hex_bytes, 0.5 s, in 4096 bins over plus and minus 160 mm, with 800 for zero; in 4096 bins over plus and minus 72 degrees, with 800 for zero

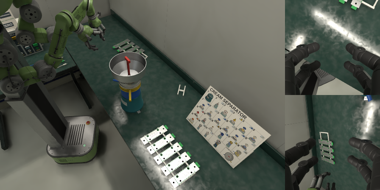R -295 677 1003, 47 81 35, -65 59 -48, 56, tips 19 -36 146, 18 36 147, -18 36 147, -18 -35 147. L -356 788 1284, 9 98 19, 90 0 -43, 44, tips 19 30 147, 18 -30 146, -18 -30 146, -18 30 147. Base. Camera 1919, -2 77 64, 100 2 0

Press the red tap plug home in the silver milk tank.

64A94885D8667E17CB8E8800800800800800800800800800800800800800800800800800800A69800800800800800800800800800800800800800800800
